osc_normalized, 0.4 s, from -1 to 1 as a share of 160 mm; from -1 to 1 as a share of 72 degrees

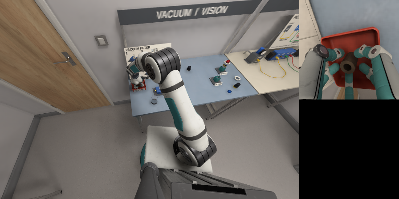R 602 344 38, 26 -5 -96, -60 78 -20, 43, tips 0 -29 147, 28 -9 146, 18 24 147, -17 24 146, -28 -9 147. Camera 9 194 785, 50 4 -87, 8 -100 0

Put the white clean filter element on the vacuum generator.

[0.001, -0.007, 0.185, 0.000, 0.000, 0.000, 0.45, 0.000, 0.000, 0.000, 0.000, 0.000, 0.000, 0.000, 0.000, 0.000, 0.000, 0.000, 0.000, 0.000, 0.000, 0.000]
